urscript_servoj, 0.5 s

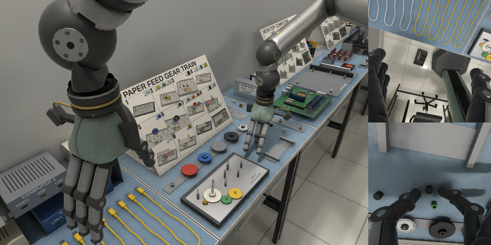R joints 99 56 -124 121 -63 -8 60, 409 -279 825, 0 3 -100, -3 100 3, 25, tips 0 -22 145, 23 103 129, 0 21 147, -23 100 132. L joints -18 145 18 113 -56 42 -125, 474 340 1121, 0 0 -100, 0 -100 0, 126, tips 0 76 145, 23 -74 147, 0 -74 147, -23 -74 147. Torso joints 729. Base. Camera 233 533 1426, 44 -71 -55, -87 -49 -5
servoj([1.7325, 0.9810, -2.1709, 2.1145, -1.0933, -0.1395, 1.0407]) # right
rq_move(204) # right
set_thumb([0.000, -0.022, 0.145]) # right
set_index([0.023, 0.103, 0.129]) # right
set_middle([0.000, 0.021, 0.147]) # right
set_ring([-0.023, 0.100, 0.132]) # right
servoj([-0.3206, 2.5297, 0.3225, 1.9717, -0.9723, 0.7285, -2.1800]) # left
rq_move(0) # left
set_thumb([0.000, 0.076, 0.145]) # left
set_index([0.023, -0.074, 0.147]) # left
set_middle([0.000, -0.074, 0.147]) # left
set_ring([-0.023, -0.074, 0.147]) # left
set_torso([0.729])
set_base([0.000, 0.000, 0.0000])

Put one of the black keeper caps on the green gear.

servoj([1.7194, 0.9774, -2.1730, 2.1066, -1.0831, -0.1479, 1.0345]) # right
set_middle([0.000, 0.020, 0.147]) # right
set_ring([-0.023, 0.102, 0.129]) # right
set_base([0.000, 0.000, 0.0004])
